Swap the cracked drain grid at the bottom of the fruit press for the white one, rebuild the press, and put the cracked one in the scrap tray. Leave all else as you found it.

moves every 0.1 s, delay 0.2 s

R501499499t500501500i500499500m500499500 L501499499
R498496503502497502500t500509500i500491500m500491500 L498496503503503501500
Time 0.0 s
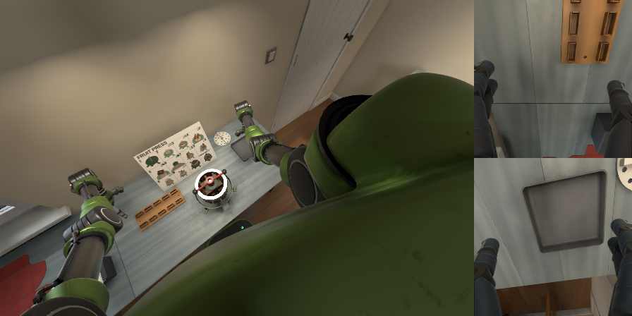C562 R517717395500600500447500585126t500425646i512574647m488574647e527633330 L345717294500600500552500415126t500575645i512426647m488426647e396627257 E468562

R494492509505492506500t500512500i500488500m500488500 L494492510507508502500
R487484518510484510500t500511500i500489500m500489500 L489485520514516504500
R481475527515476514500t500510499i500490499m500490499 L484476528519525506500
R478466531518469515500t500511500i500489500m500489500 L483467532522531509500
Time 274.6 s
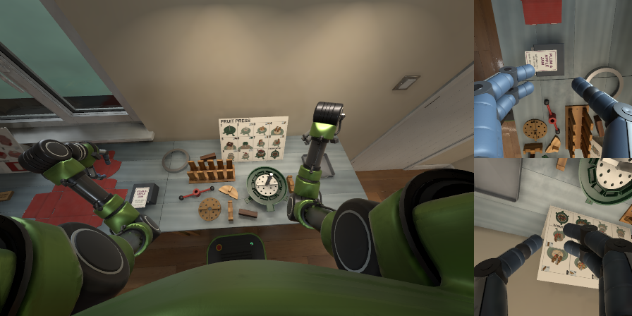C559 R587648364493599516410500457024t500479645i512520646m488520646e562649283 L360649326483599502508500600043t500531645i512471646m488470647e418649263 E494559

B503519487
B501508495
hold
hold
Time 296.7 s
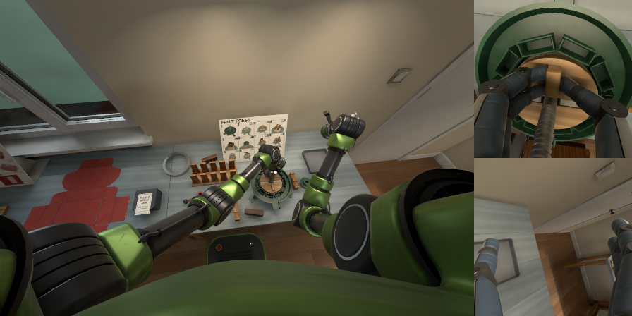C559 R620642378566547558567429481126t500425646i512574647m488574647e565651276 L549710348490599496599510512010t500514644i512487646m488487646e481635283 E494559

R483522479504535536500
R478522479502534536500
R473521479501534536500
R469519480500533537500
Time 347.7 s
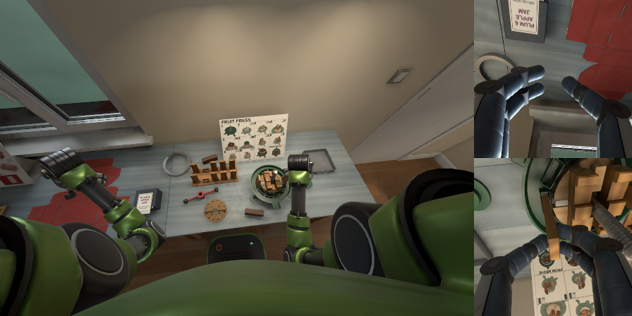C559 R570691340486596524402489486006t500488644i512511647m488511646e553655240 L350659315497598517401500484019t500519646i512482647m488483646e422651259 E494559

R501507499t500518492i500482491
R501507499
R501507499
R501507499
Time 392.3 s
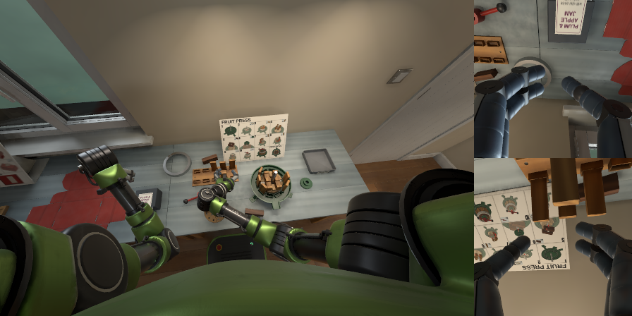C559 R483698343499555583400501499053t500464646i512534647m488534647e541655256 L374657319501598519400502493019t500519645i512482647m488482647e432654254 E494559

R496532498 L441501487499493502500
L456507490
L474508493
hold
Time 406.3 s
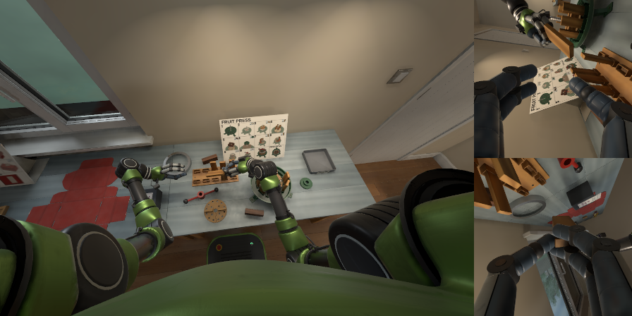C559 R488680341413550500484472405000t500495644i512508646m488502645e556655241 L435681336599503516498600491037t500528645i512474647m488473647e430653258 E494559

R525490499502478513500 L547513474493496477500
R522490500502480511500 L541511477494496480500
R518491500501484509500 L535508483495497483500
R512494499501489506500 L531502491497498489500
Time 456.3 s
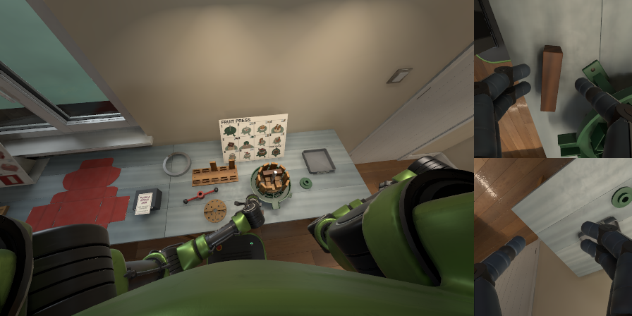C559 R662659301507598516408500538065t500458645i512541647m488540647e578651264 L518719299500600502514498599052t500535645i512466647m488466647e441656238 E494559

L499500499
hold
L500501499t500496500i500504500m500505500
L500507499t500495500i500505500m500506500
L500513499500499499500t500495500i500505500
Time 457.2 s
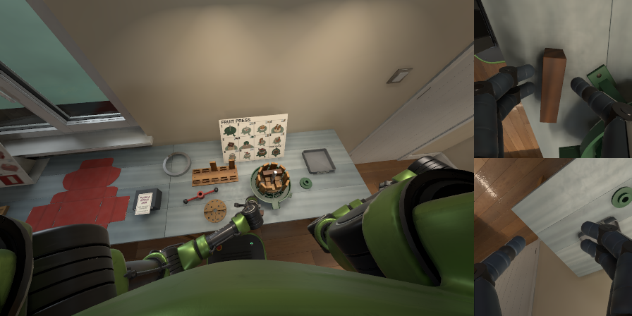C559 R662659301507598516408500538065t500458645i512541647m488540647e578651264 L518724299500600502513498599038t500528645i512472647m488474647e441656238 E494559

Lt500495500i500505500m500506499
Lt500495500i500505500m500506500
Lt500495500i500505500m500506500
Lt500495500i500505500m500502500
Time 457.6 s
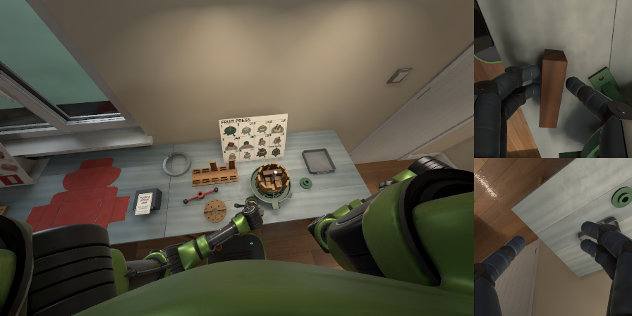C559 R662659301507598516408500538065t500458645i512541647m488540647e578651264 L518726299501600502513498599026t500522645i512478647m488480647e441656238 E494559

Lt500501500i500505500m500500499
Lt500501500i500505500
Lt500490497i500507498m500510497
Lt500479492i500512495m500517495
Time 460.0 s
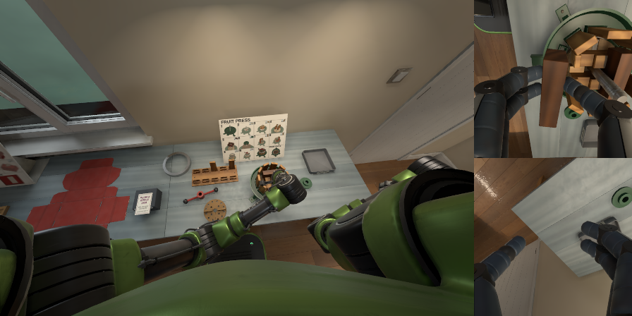C559 R661659301507598516408500538065t500458645i512541647m488540647e578651264 L544677317499600502495498600020t500519645i512482647m488482647e474649257 E494559

L498519530500496500500
L498538518
L498545508501499499500
L499541502
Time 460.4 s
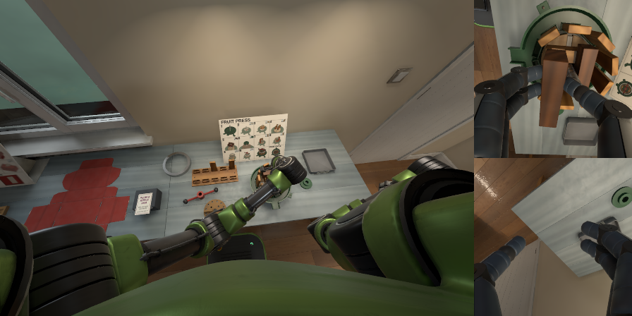C559 R661659301507598516408500538065t500458645i512541647m488540647e578651263 L544679329499600501490499599020t500519645i512482647m488482647e477646263 E494559

L499527500
hold
hold
hold
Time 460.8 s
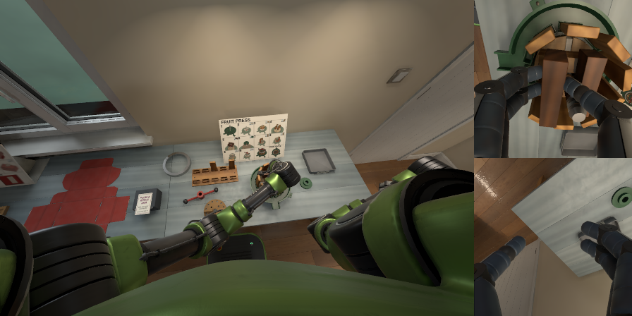C559 R661659301507598516408500538065t500458645i512541647m488540647e578651264 L544690330500600502489498599020t500519645i512482647m488482647e476647262 E494559

hold
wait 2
L500501500499499498500t500477490m500523490
L500503501497499497500
L500504501
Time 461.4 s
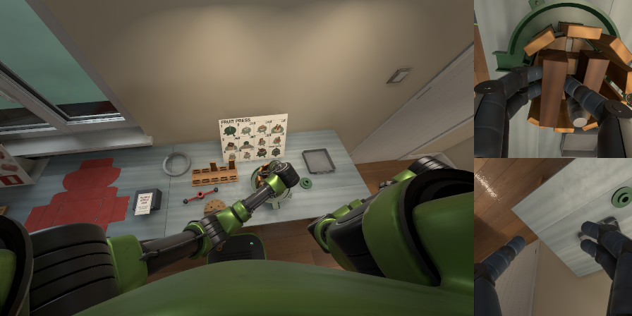C559 R661659301507598516408500538065t500458645i512541647m488540647e578651264 L544690330500600502489498599020t500519645i512482647m488482647e476647262 E494559

L499504501
L499505500
L498505499
L498505499
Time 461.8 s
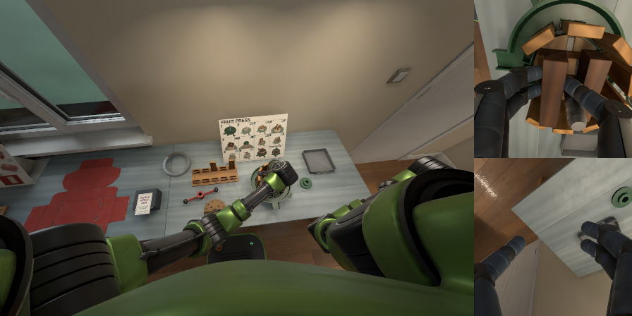C559 R661659301507598516408500538065t500458645i512541647m488540647e578651263 L544692331502600499488501599020t500519645i512482647m488482647e475647263 E494559

L498505499
L499505499
L499505499
hold
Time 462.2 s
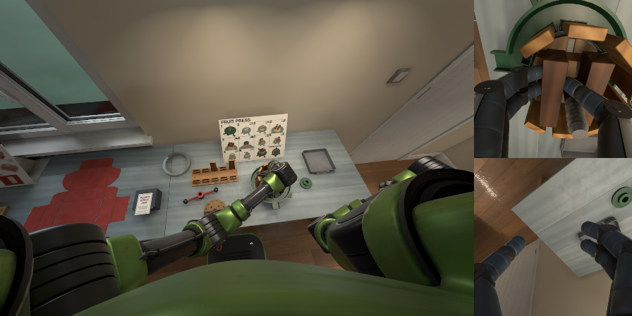C559 R661659301507598516408500538065t500458645i512541647m488540647e578651264 L544694331502600499488501599020t500519645i512482647m488482647e475647263 E494559

hold
hold
L499500499
hold
hold
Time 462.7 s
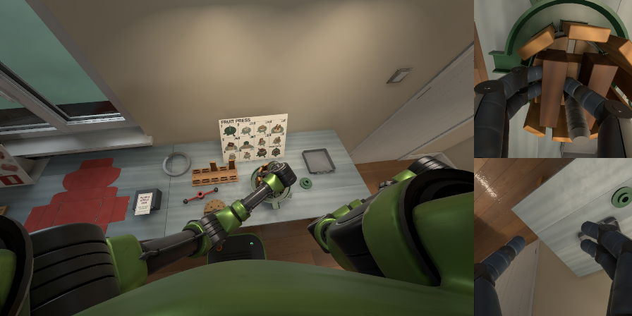C559 R661659301507598516408500538065t500458645i512541647m488540647e578651264 L544695331502600499488501599020t500519645i512482647m488482647e475647263 E494559

L499499499t500488496i500510496m500512496
L499498499t500499500i500501500m500501500
Lt500501500i500499500m500499500
Lt500502500i500497500m500497500
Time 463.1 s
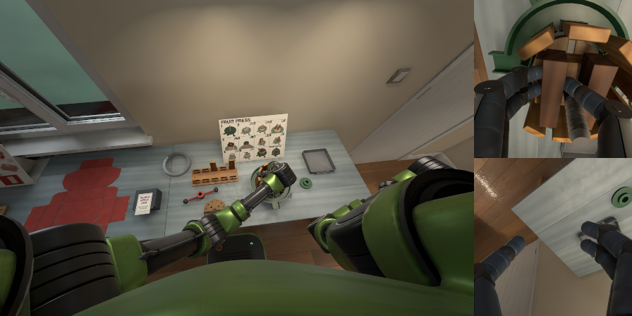C559 R661659301507598516408500538065t500458645i512541647m488540647e578651264 L544695331502600499488501599020t500519645i512482647m488482647e475647263 E494559

L500498499t500503500i500496500m500496500
L500495499t500503500i500496500m500496500
L500485499
L498475500i500498500m500498500
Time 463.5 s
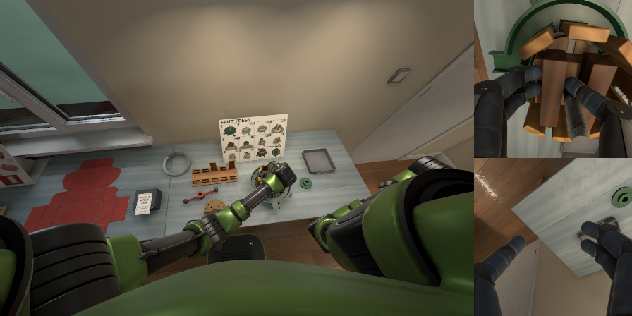C559 R661659301507598516408500538065t500458645i512541647m488540647e578651264 L544695331502600499488501599028t500523645i512478647m488478647e475647263 E494559

L492466504t500501500
L486464508t500501500
L486472508499500500500
Lt500501500
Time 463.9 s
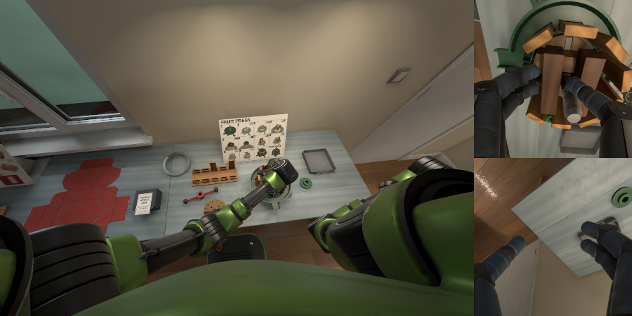C559 R661659301507598516408500538065t500458645i512541647m488540647e578651264 L543686332502600499488501599032t500525645i512476647m488476647e475647264 E494559

hold
hold
hold
hold
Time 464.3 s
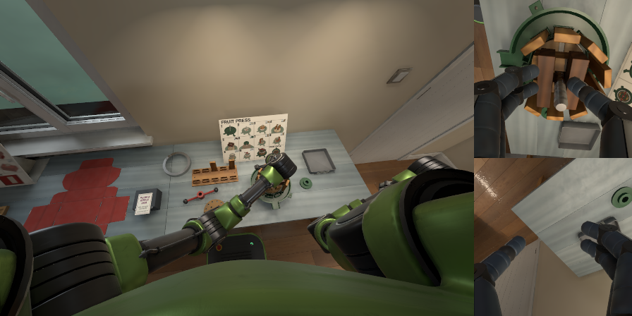C559 R661659301507598516408500538065t500458645i512541647m488540647e578651263 L541682333502600498488502599033t500526645i512476647m488476647e475646264 E494559

L488498507t500495500i500506499m500506499
L475497516
L460497528499500500500t500495500
L450498536498500500500t500498499
L445499540t500491497i500507498m500507498
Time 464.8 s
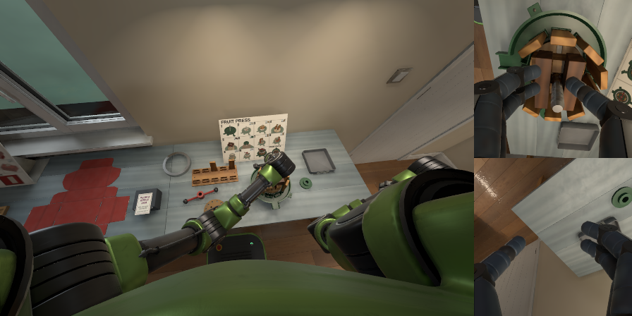C559 R661659301507598516408500538065t500458645i512541647m488540647e578651264 L537682336502600498488502599024t500522645i512480646m488480646e472647266 E494559

L442499542498500501500t500497499i500502500m500502500
L441500543498500501500t500491497i500506498m500506498
L440502543498500501500t500504502i500498501m500498501
L441507543498500501500t500504502i500497501
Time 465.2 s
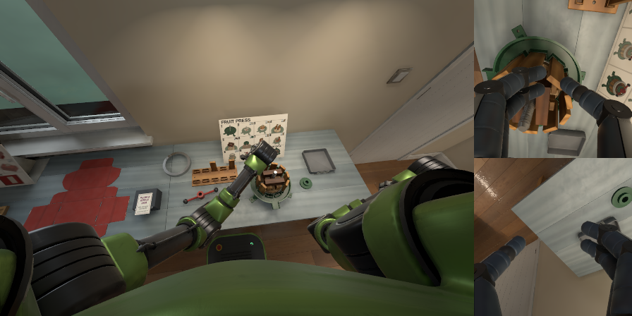C559 R661659301507598516408500538065t500458645i512541647m488540647e578651263 L521682349502600496489505599014t500516644i512485645m488484646e467647270 E494559

L442513542498500501500
L446525538t500502501i500498501m500498501
L452536532499500500500
L466546523499500500500
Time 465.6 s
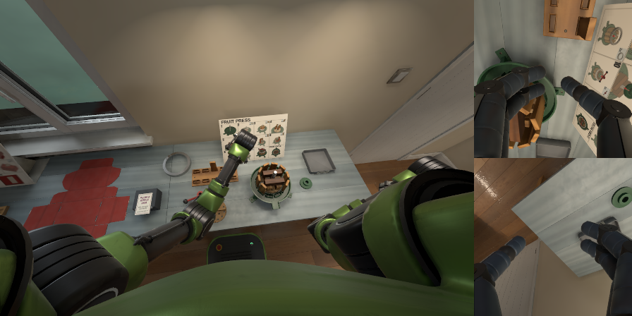C559 R661659301507598516408500538065t500458645i512541647m488540647e578651263 L503684362501600493488507599019t500519645i512483646m488483646e462646276 E494559

L479551514
L490548506
L495540501
L497526499
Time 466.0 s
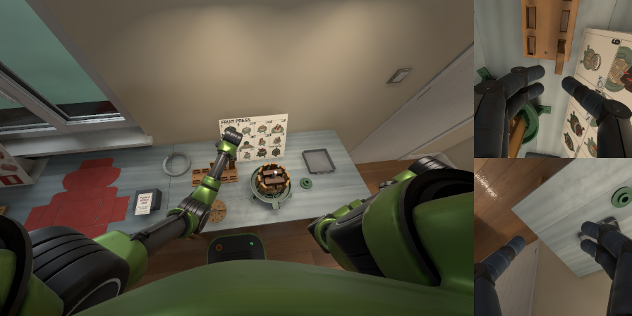C559 R662659301507598516408500538065t500458645i512541647m488540647e578651263 L493698370501600491489509599020t500519646i512482647m488482647e460646278 E494559

hold
L499505499
hold
hold
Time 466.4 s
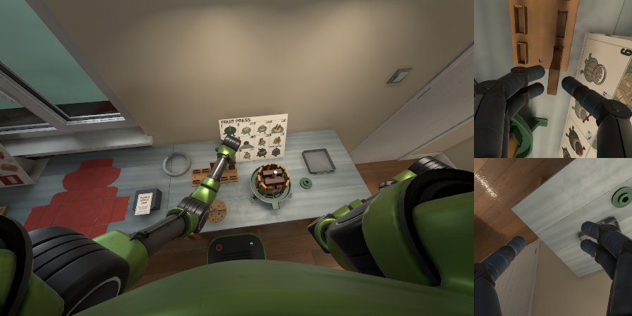C559 R662659301507598516408500538065t500458645i512541647m488540647e578651263 L492707370501600491489509599020t500519646i512482647m488482647e459646278 E494559

hold
Lt500496500i500504500m500505500
L499500500500501500500t500495500i500505500
Lt500495500i500505500m500505500
Lt500495500i500505500m500506500
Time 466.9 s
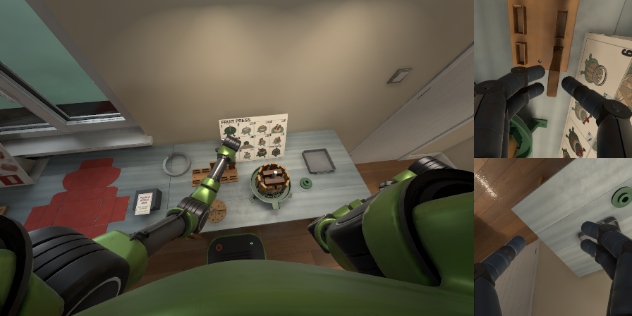C559 R662659301507598516408500538065t500458645i512541647m488540647e578651263 L492707370501600491489509599017t500518646i512484647m488484647e459646278 E494559

Lt500495500i500505500m500506500
Lt500500499i500503500m500501500
L499498499t500492496i500506497m500506497
L499495498t500484492i500511494m500512494
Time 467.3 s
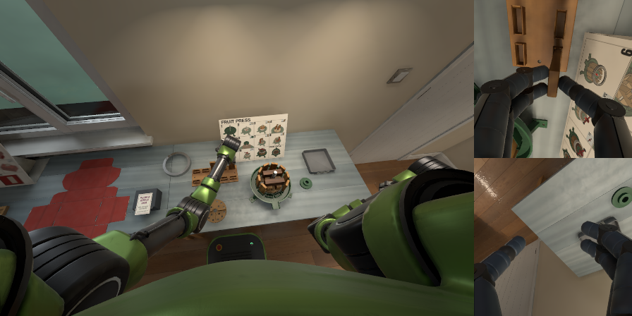C559 R662659301507598516408500538065t500458645i512541647m488540647e578651263 L492707371501600491489509599009t500514646i512488647m488488648e459646278 E494559

L499484499t500478489i500515492m500517492
L499472499i500515493m500516493
L500457499
L501445497t500481491
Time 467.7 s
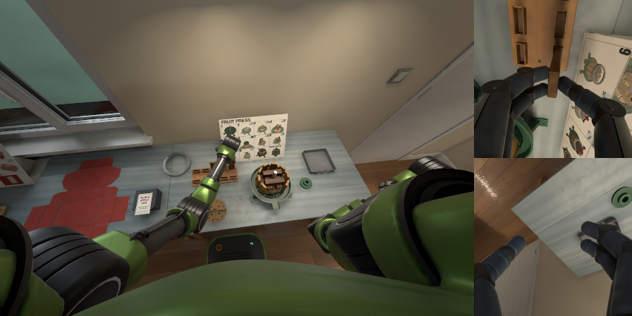C559 R662659301507598516408500538065t500458645i512541647m488540647e578651263 L492704370501600491489509599006t500512644i512489646m488489647e459646278 E494559

L504435494500499500500
L507430489
L511430480500498500500
L515434471500497500500
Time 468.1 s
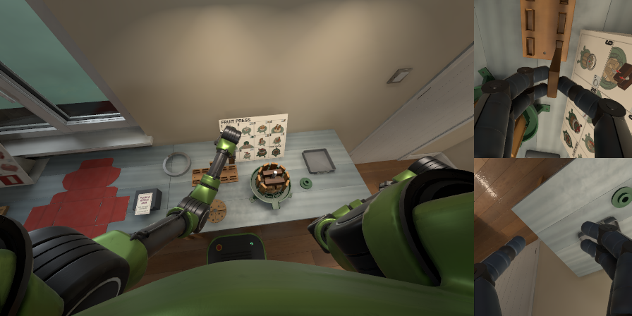C559 R662659301507598516408500538065t500458645i512541647m488540647e578651263 L493686369501600492489508599006t500512644i512489646m488489647e460645279 E494559

L520444459499495500500
L526455449499494500500
L531470442499493500500
L536482439499493500500
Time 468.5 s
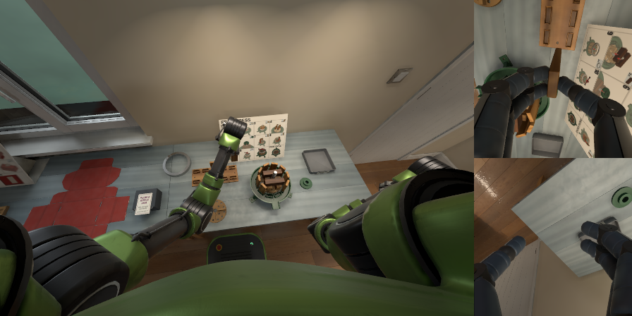C559 R662659301507598516408500538065t500458645i512541647m488540647e578651263 L499667359501600492485508598006t500512644i512489646m488489647e463646276 E494559

L542490440499493500500
L547493443499493500500
L553492448499494500500
L558491453500494500500
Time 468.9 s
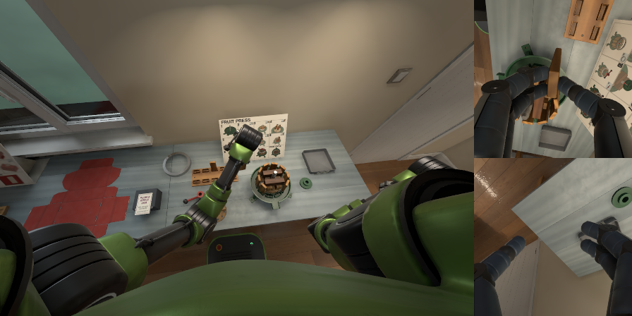C559 R662659301507598516408500538065t500458645i512541647m488540647e578651264 L511662341502600492477508597006t500512644i512489646m488489647e467647269 E494559

L564490460500495500500
L567491466500496500500
L569498473499496500500
L568507478499496500500
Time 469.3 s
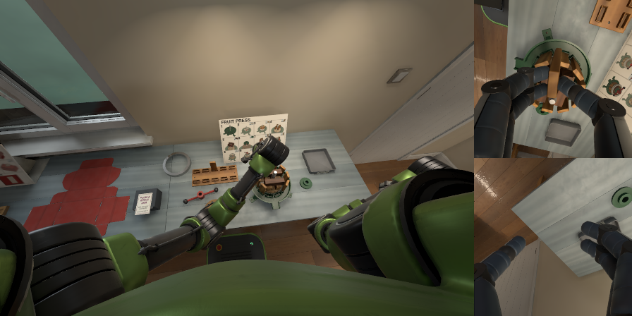C559 R661659301507598516408500538065t500458645i512541647m488540647e578651264 L530660328502600492472508596006t500512644i512489646m488489647e476645267 E494559

L562523482500494499500
L553539484500493499500m500517492
L539554488500492499500
L525562491500492499500
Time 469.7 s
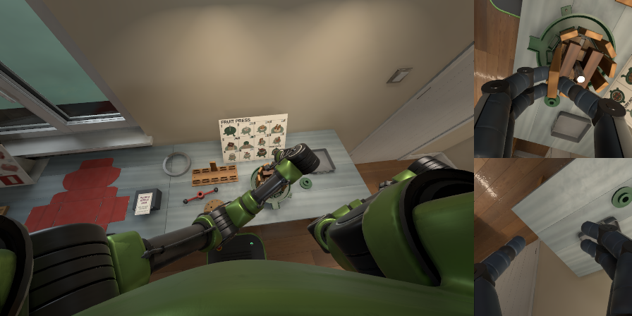C559 R661659301507598516408500538065t500458645i512541647m488540647e578651263 L550665322502600492466508594006t500512644i512489646m488489647e486640267 E494559

L513558495500493499500
L505548496
L501531498
hold
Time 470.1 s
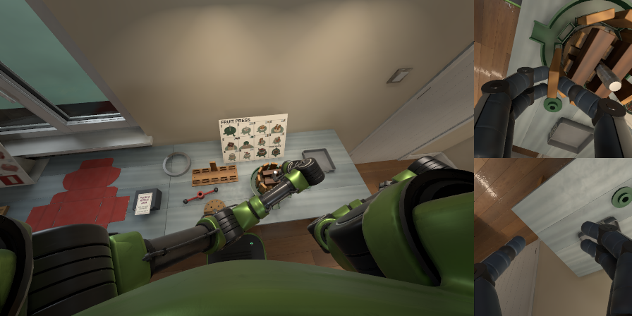C559 R661659301507598516408500538065t500458645i512541647m488540647e578651264 L557683320503600492459509591006t500512644i512489646m488489647e488639266 E494559

L499506499
hold
hold
hold
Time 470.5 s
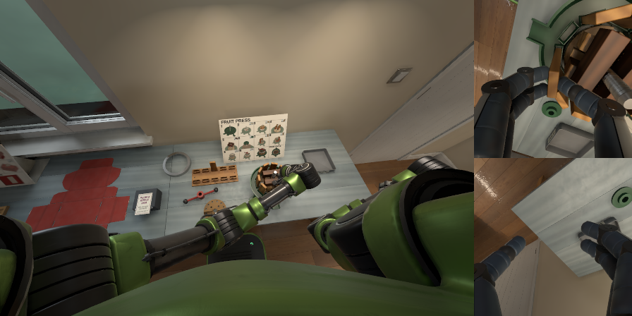C559 R661659301507598516408500538065t500458645i512541647m488540647e578651264 L557687320503600492459509591006t500512644i512489646m488489647e488640265 E494559

hold
L499501499501499500500
L500503499
L500505499
L500506499
L500506499500500499500
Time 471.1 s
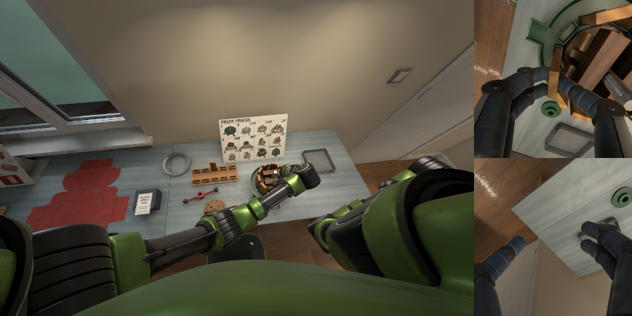C559 R661659301507598516408500538065t500458645i512541647m488540647e578651264 L557688320503600493458508590006t500512644i512489646m488489647e488640265 E494559

L500506498
L499506498
L499506499
L499506499
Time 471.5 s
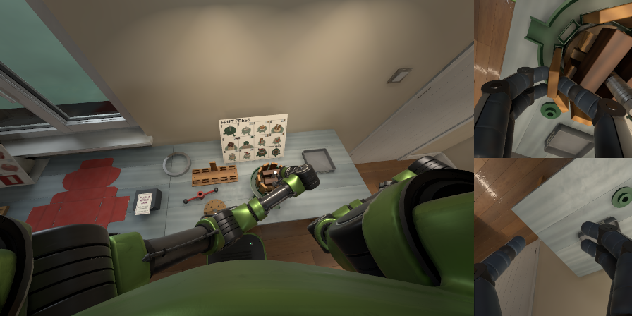C559 R661659301507598516408500538065t500458645i512541647m488540647e578651264 L557690320504600493458508590006t500512644i512489646m488489647e487640265 E494559

L499507499
L499506499
L498506499
L498506499
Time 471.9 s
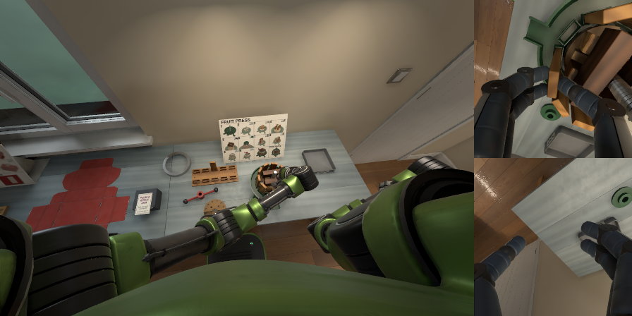C559 R661659301507598516408500538065t500458645i512541647m488540647e578651264 L557692320504600492458509590006t500512644i512489646m488489647e487640265 E494559

L498506499
hold
hold
hold
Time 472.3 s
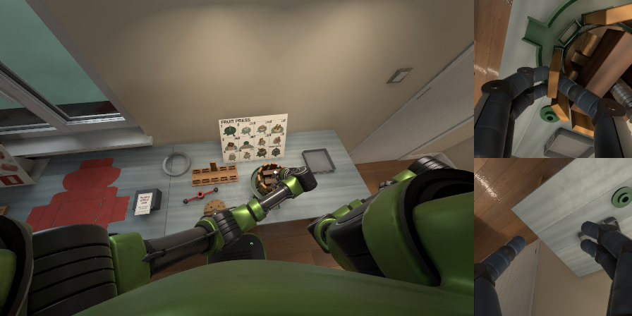C559 R661659301507598516408500538065t500458645i512541647m488540647e578651264 L557694320504600492458509590006t500512644i512489646m488489647e487640265 E494559

hold
Lt500486494i500512495m500513494
L499498499t500495498i500504498m500505498
Lt500501500i500499500m500499500
Lt500502500i500498500m500498500
L500497499t500503500i500497500m500497500
L500494499t500503500i500497500m500497500
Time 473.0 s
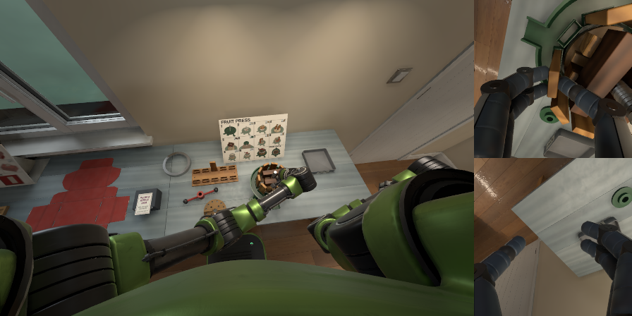C559 R661659301507598516408500538065t500458645i512541647m488540647e578651264 L557694320504600492458509590010t500514645i512487646m488487647e487640265 E494559

L500484498
L498473498i500497500m500496500
L494459500t500502500
L486449504500501500500
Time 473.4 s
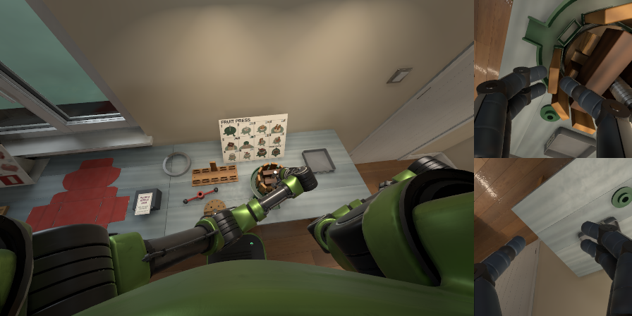C559 R661659301507598516408500538065t500458645i512541647m488540647e578651264 L557691320504600493458508590016t500517645i512484646m488484647e487640265 E494559

L471450512500503500500
L456457519500504500500t500501501
L443471526500506501500
L435481530500506501500
